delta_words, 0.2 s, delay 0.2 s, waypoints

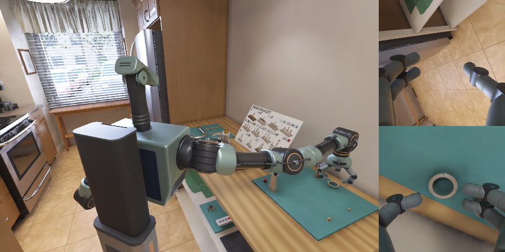R 665 593 712, 8 100 3, -80 5 59, 50, tips 0 -34 131, 12 33 132, -12 33 132. L -313 784 1125, 17 72 68, -22 70 -68, 60, tips 0 39 145, 12 -38 147, -12 -38 146. Base. Camera 1498, -2 37 93, 100 5 0

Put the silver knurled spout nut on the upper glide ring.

R down 3 close 1t500500500i500500500m500500500 L down 1t500500500i500499500m500499500 B500500500
